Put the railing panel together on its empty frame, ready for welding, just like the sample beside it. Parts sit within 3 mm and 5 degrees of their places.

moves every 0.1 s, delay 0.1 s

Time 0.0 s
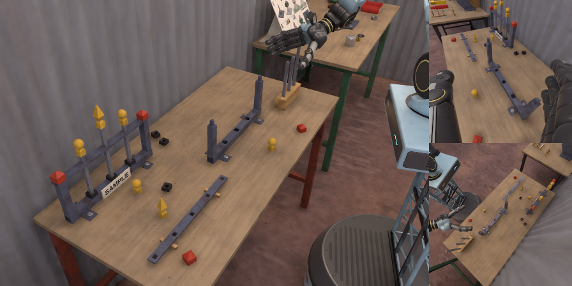C538 R570659588421540453450503586152t500408676i530590678m500590678r470590678e661531575

hold
R500498500
R500493500e500494500
R500487500e500487501
R500482500e500481501
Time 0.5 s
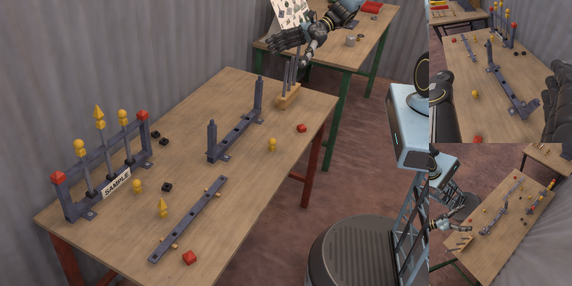C538 R570657588421540453450503586152t500408676i530590678m500590678r470590678e661530575

R500477500e500478498
R500473499e500476495
R500476499e500477497
R500479500e500479500
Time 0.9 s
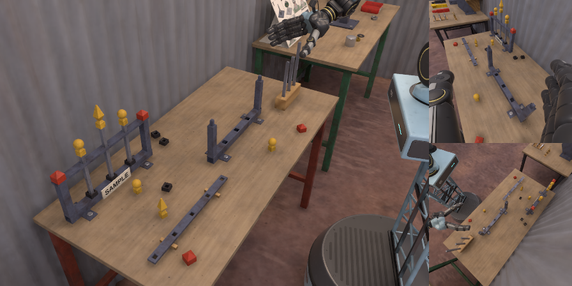C538 R570646588421540453450503586152t500408676i530590678m500590678r470590678e662521573

R500480501e500480501
R500479500e500480501
R500479499e500479501
R500480500e500479501
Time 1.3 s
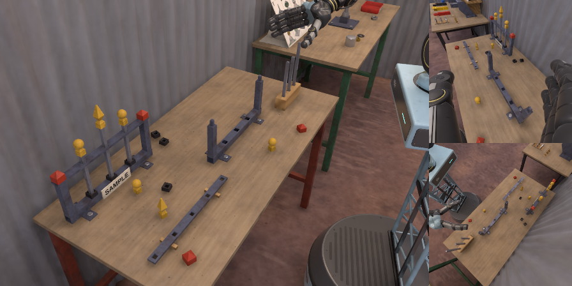C538 R570637588421540453450503586152t500408676i530590678m500590678r470590678e662512573

R500480500e500480501
R500479500e500480500
R500479500e500479500
R500479500e500479500
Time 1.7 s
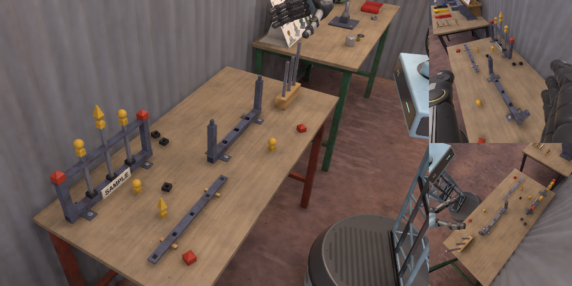C538 R570628588421540453450503586152t500408676i530590678m500590678r470590678e662502574

R500480500e500480501
R500482500e500481502
R500486500e499484505
R500492500e499490504
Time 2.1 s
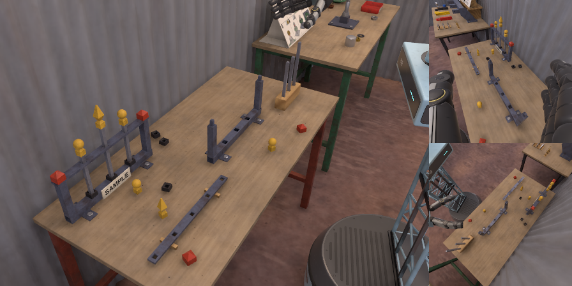C538 R570620588421540453450503586152t500408676i530590678m500590678r470590678e662494574

hold
hold
R500499499
hold
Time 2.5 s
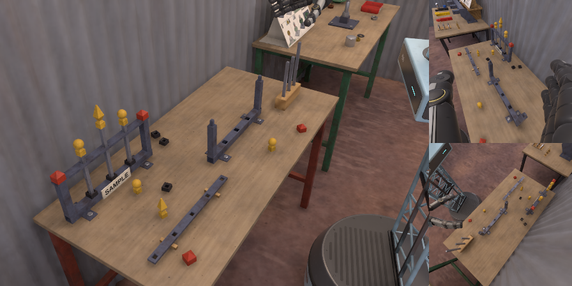C538 R570619588421540453450503586152t500408676i530590678m500590678r470590678e661491575

hold
B496500500
B485500500
B474500500
B473500500
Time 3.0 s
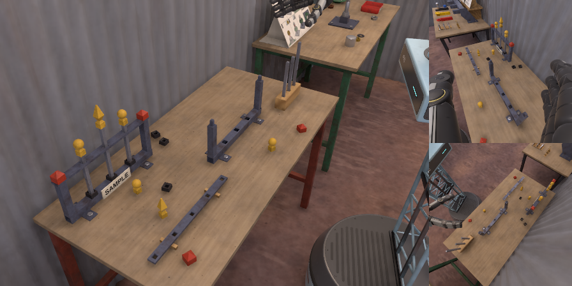C538 R572619588422540453450503586152t500408676i530590678m500590678r470590678e664491574

B483500500
hold
hold
hold
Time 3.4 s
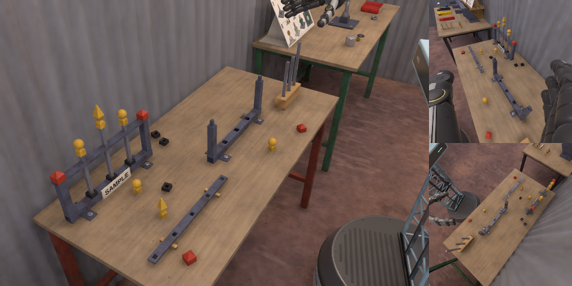C538 R580619586421540453450503586152t500408676i530590678m500590678r470590678e671491572

hold
hold
hold
hold
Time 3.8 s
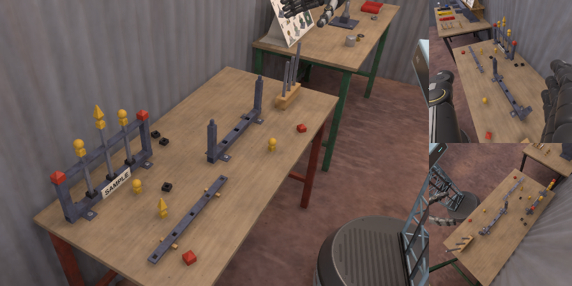C538 R580619586421540453450503586152t500408676i530590678m500590678r470590678e671491573

hold
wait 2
Ri500504499r500504499
Ri500514494r500514494
Ri500522488r500522488
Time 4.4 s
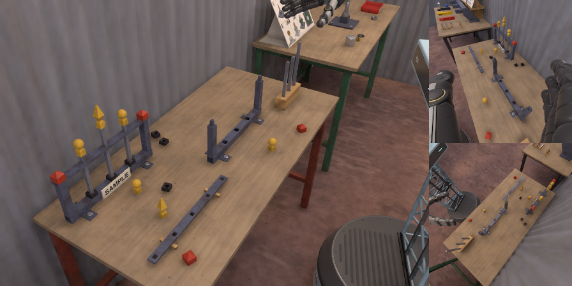C538 R580619586421540453450503586152t500408676i530591678m500590678r470591678e671491573

Ri500520488r500520488
Ri500516489r500516489
Ri500514489r500514489
hold
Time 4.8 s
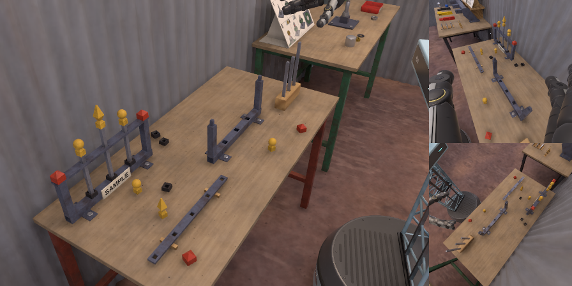C538 R580619586421540453450503586152t500407676i530615665m500590678r470615665e671491573

hold
R489500498500501500500t500501500
R477502496501502499500t500504500m500496500
R465505494501503498500t500507500i500501499m500493500r500501499
